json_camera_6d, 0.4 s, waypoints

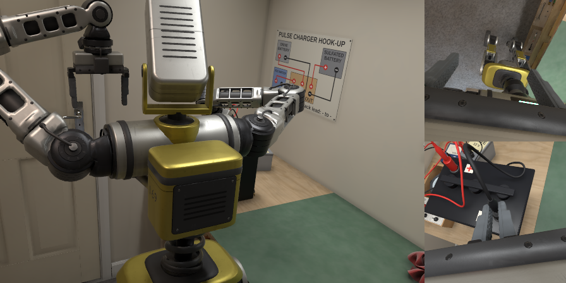R 55 -52 1367, 38 47 79, 79 27 -54, 11. L -282 -101 877, -7 93 35, 89 -10 45, 110. Base. Camera 754, 7 -93 -35
{"right": {"position": [0.055, -0.052, 1.367], "rotation": [0.471, -0.839, 0.273, 0.795, 0.269, -0.544], "gripper": 0.011}, "left": {"position": [-0.282, -0.101, 0.877], "rotation": [-0.452, -0.348, 0.821, 0.889, -0.100, 0.447], "gripper": 0.110}, "base": [0.000, 0.000, 0.000]}

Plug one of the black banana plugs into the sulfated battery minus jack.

{"right": {"position": [0.054, -0.047, 1.371], "rotation": [0.471, -0.839, 0.273, 0.796, 0.270, -0.542], "gripper": 0.000}, "left": {"position": [-0.282, -0.101, 0.877], "rotation": [-0.453, -0.347, 0.821, 0.888, -0.100, 0.448], "gripper": 0.110}, "base": [0.000, 0.000, 0.000]}
